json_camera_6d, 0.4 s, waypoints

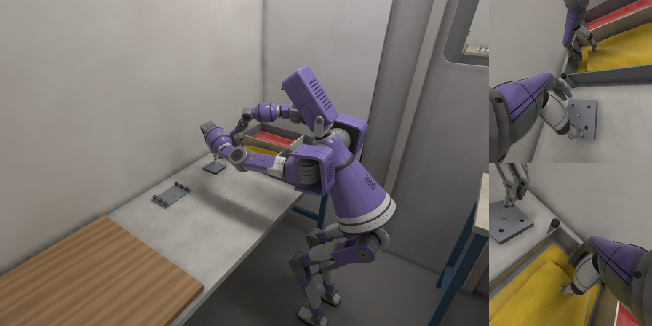R -41 -108 1887, 21 88 43, -87 -4 50, 44, tips 15 18 125, 21 77 126, 4 77 126, -12 76 122. L -162 -47 1720, 2 90 43, -2 44 -90, 70, tips 15 -4 125, 21 -89 125, 4 -89 125, -13 -90 122. Base. Camera 1760, -2 -85 -52
{"right": {"position": [-0.041, -0.108, 1.887], "rotation": [-0.454, 0.472, -0.756, -0.867, -0.039, 0.497], "gripper": 0.044, "thumb": [0.015, 0.018, 0.125], "index": [0.021, 0.077, 0.126], "middle": [0.004, 0.077, 0.126], "ring": [-0.012, 0.076, 0.122]}, "left": {"position": [-0.162, -0.047, 1.720], "rotation": [1.000, -0.014, -0.024, -0.015, 0.435, -0.900], "gripper": 0.070, "thumb": [0.015, -0.004, 0.125], "index": [0.021, -0.089, 0.125], "middle": [0.004, -0.089, 0.125], "ring": [-0.013, -0.090, 0.122]}, "base": [0.000, 0.000, 0.000]}

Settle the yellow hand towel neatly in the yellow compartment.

{"right": {"position": [-0.042, -0.101, 1.893], "rotation": [-0.447, 0.478, -0.756, -0.865, -0.015, 0.502], "gripper": 0.036, "thumb": [0.015, 0.021, 0.124], "index": [0.021, 0.073, 0.126], "middle": [0.004, 0.073, 0.126], "ring": [-0.012, 0.073, 0.122]}, "left": {"position": [-0.162, -0.047, 1.720], "rotation": [1.000, -0.014, -0.024, -0.016, 0.435, -0.900], "gripper": 0.070, "thumb": [0.015, -0.004, 0.125], "index": [0.021, -0.089, 0.125], "middle": [0.004, -0.089, 0.125], "ring": [-0.013, -0.090, 0.122]}, "base": [0.000, 0.000, 0.000]}
